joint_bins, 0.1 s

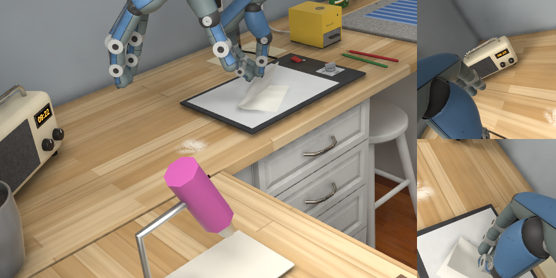R joints 136 20 17 112 -95 -27 93, 671 -268 850, -21 5 -98, 96 -20 -22, 0, tips 27 66 195, 37 89 198, 7 90 198, -22 92 194. L joints 131 17 46 95 88 46 -102, 792 80 1011, 0 0 -100, -100 0 0, 154, tips 27 17 196, 37 -167 198, 7 -168 200, -22 -169 194. Torso joints 208. Camera 619 1021 1368, 13 -87 -47, -99 -8 -11

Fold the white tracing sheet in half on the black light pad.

127 130 128 126 135 128 120 16 127 123 130 128 130 129 128 130 128 128 128 128 128 128 128 128 128 128 128 255 128 128 128 128 128 128 128 128 128 128 128 128 128
